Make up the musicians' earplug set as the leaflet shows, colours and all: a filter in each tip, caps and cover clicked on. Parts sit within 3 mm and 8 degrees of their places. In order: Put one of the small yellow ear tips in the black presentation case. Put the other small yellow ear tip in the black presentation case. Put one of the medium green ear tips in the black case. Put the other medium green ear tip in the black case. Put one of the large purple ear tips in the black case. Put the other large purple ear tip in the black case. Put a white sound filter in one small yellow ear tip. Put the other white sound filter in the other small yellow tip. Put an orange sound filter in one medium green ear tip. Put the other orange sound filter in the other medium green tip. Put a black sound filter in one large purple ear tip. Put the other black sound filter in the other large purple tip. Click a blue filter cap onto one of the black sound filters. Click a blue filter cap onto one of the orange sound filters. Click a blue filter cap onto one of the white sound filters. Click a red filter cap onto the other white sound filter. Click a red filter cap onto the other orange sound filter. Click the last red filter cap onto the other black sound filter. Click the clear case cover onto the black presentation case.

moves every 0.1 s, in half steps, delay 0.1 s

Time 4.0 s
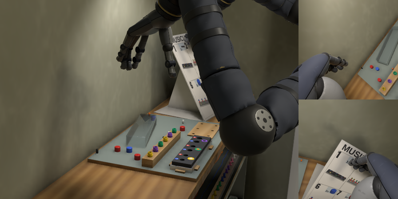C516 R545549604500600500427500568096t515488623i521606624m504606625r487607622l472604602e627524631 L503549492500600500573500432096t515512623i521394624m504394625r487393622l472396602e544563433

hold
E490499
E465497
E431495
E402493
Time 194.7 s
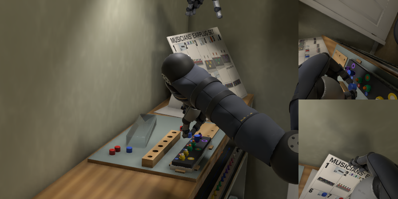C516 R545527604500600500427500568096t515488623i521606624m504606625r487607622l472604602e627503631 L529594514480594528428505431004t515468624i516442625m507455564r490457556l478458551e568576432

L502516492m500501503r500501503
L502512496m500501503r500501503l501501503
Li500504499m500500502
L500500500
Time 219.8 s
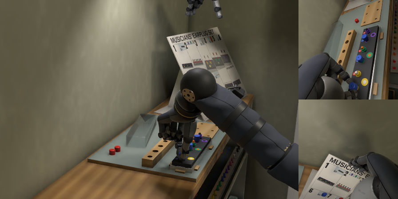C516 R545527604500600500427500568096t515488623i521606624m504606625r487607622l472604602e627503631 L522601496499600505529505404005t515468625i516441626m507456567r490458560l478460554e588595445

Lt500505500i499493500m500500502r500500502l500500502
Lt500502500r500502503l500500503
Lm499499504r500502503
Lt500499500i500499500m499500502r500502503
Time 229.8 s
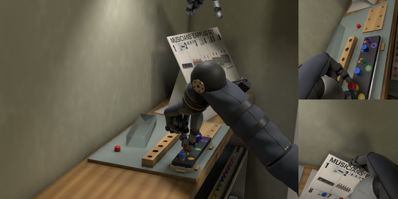C516 R545527604500600500427500568096t515488623i521606624m504606625r487607622l472604602e627503631 L526598503498600505535505407003t515466624i516440625m507455563r490457556l478458551e589600452

L500500500
L500502500
L500504500
L500506500
L498506500
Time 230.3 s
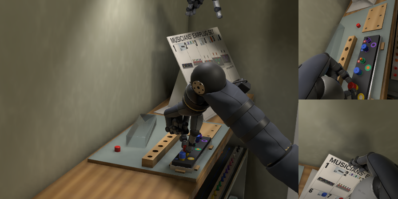C516 R545527604500600500427500568096t515488623i521606624m504606625r487607622l472604602e627503631 L526599503498600505535505407003t515466624i516440625m507455563r490457556l478458551e589600452

L500506500
L500506500
L500504500
L500504500
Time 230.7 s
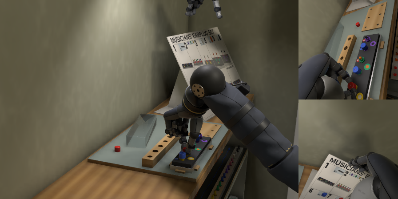C516 R545527604500600500427500568096t515488623i521606624m504606625r487607622l472604602e627503631 L526600503498600505535505407003t515465624i516440625m507455563r490457556l478458551e590600452

hold
L502504500
hold
L500502500
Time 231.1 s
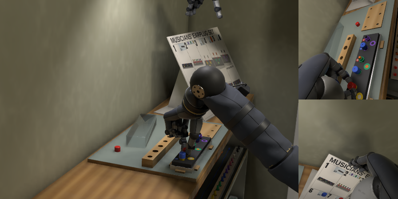C516 R545527604500600500427500568096t515488623i521606624m504606625r487607622l472604602e627503631 L526601503498600505535505407003t515465624i516440625m507455563r490457556l478458551e590600453

hold
hold
L500498500
L500496500
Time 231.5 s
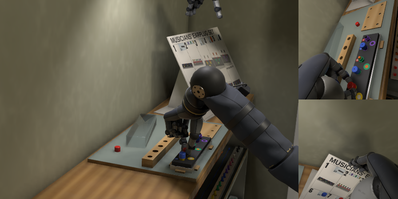C516 R545527604500600500427500568096t515488623i521606624m504606625r487607622l472604602e627503631 L526601503498600505535505407003t515465624i516440625m507455563r490457556l478458551e590600453

L500494500
L500494500
hold
hold
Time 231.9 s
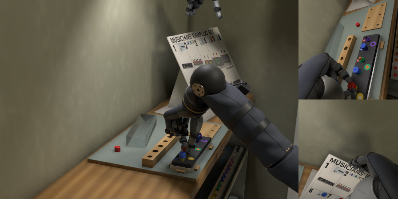C516 R545527604500600500427500568096t515488623i521606624m504606625r487607622l472604602e627503631 L526600503498600505535505407003t515465624i516440625m507455563r490457556l478458551e590600452

hold
L500502500
L500504500
L502504500
hold
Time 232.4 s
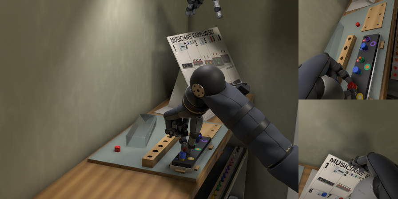C516 R545527604500600500427500568096t515488623i521606624m504606625r487607622l472604602e627503631 L526600503498600505535505407003t515465624i516440625m507455563r490457556l478458551e590600452

L500502500
hold
hold
hold
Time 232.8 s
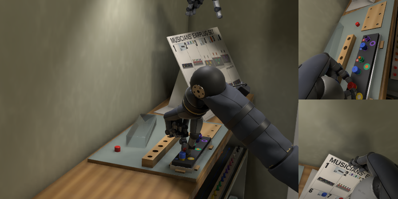C516 R545527604500600500427500568096t515488623i521606624m504606625r487607622l472604602e627503631 L526601503498600505535505407003t515465624i516440625m507455563r490457556l478458551e590600452

Lt501497499i501504499
Lt500499500i500501500
Lt500501500i500498500
Lt500503500i500497500
Lt500503500i500497500
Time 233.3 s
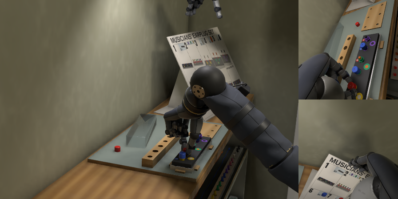C516 R545527604500600500427500568096t515488623i521606624m504606625r487607622l472604602e627503631 L526601503498600505535505407005t515466624i516439625m507455563r490457556l478458551e590600452

hold
Lt500503500m500502503r500502504l500502503
Lm500503505
Li500499500m499501507r500502507l501502506
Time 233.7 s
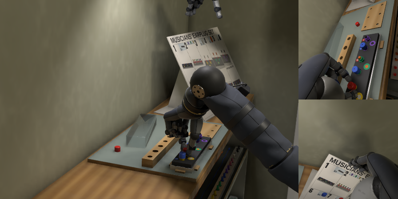C516 R545527604500600500427500568096t515488623i521606624m504606625r487607622l472604602e627503631 L526601503498600505535505407009t515469624i516436625m507456563r490457556l478458551e590600452

Lr500500504l500500504
Li499499500m500500504r500500504l501500502
Lm500500502r500500502l500500502
Lm500500502r500500502
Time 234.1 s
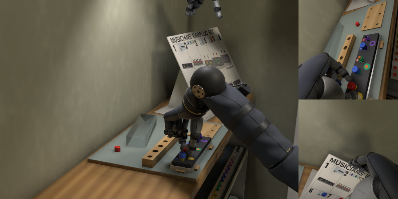C516 R545527604500600500427500568096t515488623i521606624m504606625r487607622l472604602e627503631 L526601503498600505535505407010t515471624i515434625m507458571r490459564l478460557e590600452

L500494500m500500502r500500502
L500482500m500500502l500500501
L498476502r500501501
L492476504m500499501r500501501l501500501
L480482508500496500500m500499501l501501501
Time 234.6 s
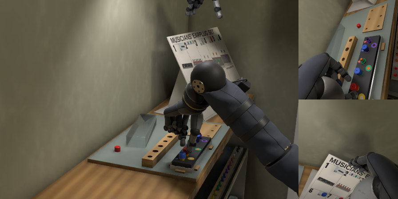C516 R545527604500600500427500568096t515488623i521606624m504606625r487607622l472604602e627503631 L526598503498600505535505407010t515471624i515434625m506458573r490459565l478460558e588600452

L466492513500490500500
L456500517500484500500
L452502521500480500500
L448502521500478500500
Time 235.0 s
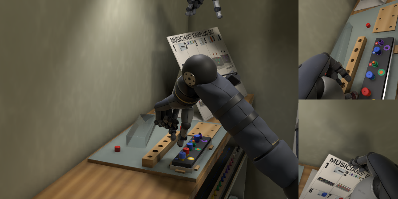C516 R545527604500600500427500568096t515488623i521606624m504606625r487607622l472604602e627503631 L519595505498600504542505409011t515471624i515434625m507457574r490460566l479461559e581599454

L448502521500476502500
L448502523500476502500
L446502523500476502500
L444500523500474502500
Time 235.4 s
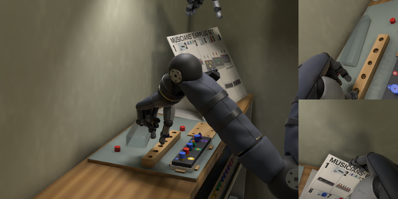C516 R545527604500600500427500568096t515488623i521606624m504606625r487607622l472604602e627503631 L507596510498600504557505418011t515471624i515434625m507457574r490460566l479461559e574598459

L446502523500474500500
L448502521500476500500
L450500521500478502500
L452500521500480502500e477500538
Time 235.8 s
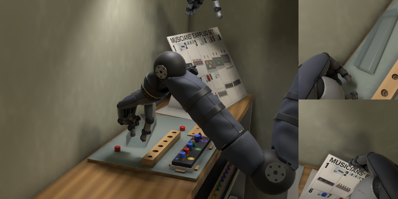C516 R545527604500600500427500568096t515488623i521606624m504606625r487607622l472604602e627503631 L495597515497600503572504431011t515471624i515434625m507457574r490460566l479461559e566598465

L456500521500482502500e479502548
L464504517500488502500e485502540
L474512511e492500522
L484520506500498500500
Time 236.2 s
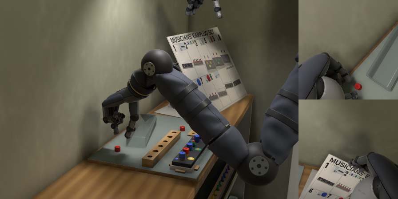C516 R545527604500600500427500568096t515488623i521606624m504606625r487607622l472604602e627503631 L485597519496600503580505440011t515471624i515434625m507457574r490460566l479461559e561597474

L494524502
L500518500
L502508500
L500502500
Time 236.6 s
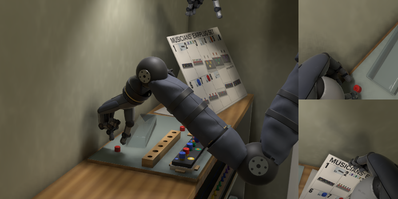C516 R545527604500600500427500568096t515488623i521606624m504606625r487607622l472604602e627503631 L483601520496600503581505441011t515471624i515434625m507457574r490460566l479461559e562598475

hold
hold
L500502500
L500504500
L502508500
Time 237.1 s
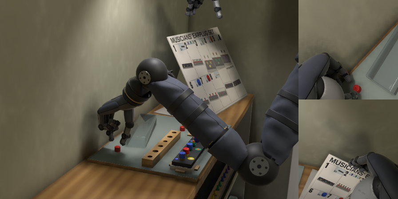C516 R545527604500600500427500568096t515488623i521606624m504606625r487607622l472604602e627503631 L483602520496600503581505441011t515471624i515434625m507457574r490460566l479461559e563598475

L502510500
L500510500
L500510500
L500510500
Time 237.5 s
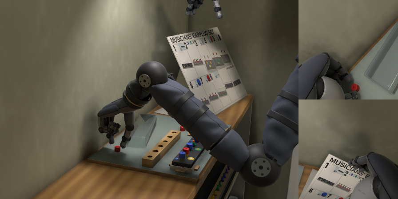C516 R545527604500600500427500568096t515488623i521606624m504606625r487607622l472604602e627503631 L483604520496600503581505441011t515471624i515434625m507457574r490460566l479461559e564599475

L500510500
L500508500
L500506502
hold
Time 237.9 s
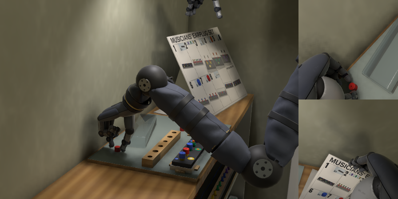C516 R545527604500600500427500568096t515488623i521606624m504606625r487607622l472604602e627503631 L483606520496600503581505441011t515471624i515434625m507457574r490460566l479461559e565599475

L500500500
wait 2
Lt500496500i501505500
hold
Li501505500
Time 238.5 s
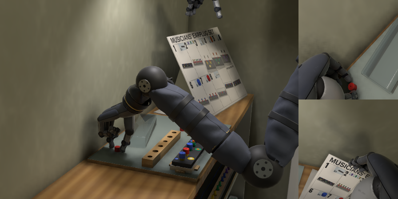C516 R545527604500600500427500568096t515488623i521606624m504606625r487607622l472604602e627503631 L483607520496600503581505441008t515469624i515436626m507457574r490460566l479461559e565599475

Lt500497500i500505500
Lt500497500i500505500
Lt500499500i500503499
Lt500495498i501506497m500500498r500500498l500499499
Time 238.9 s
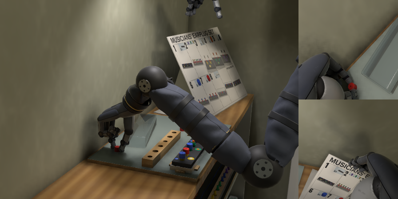C516 R545527604500600500427500568096t515488623i521606624m504606625r487607622l472604602e627503631 L483607520496600503581505441004t515468624i515440626m507457574r490460566l479461559e565599475

Lt501492498i502508497m500500497r500500497l500500497
Li501507498l501500497
Lt501491497i501507498m500500497r500500497l501500497
Lm500500497r500500497l501499498
